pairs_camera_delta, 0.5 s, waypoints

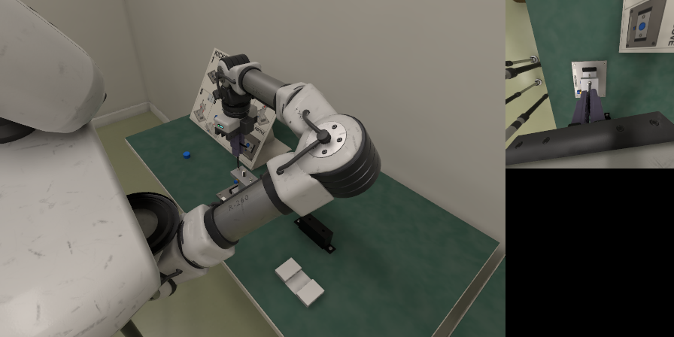R -41 -50 803, -1 74 67, 65 -51 57, 4. Base. Camera 669, 1 -75 -66

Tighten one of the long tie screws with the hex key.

position x=+1 y=+3 z=+2 rotation rx=-0.2 ry=+24.4 rz=+21.7 grip=-4 | base forward=+0 left=+0 turn_left=+0.0
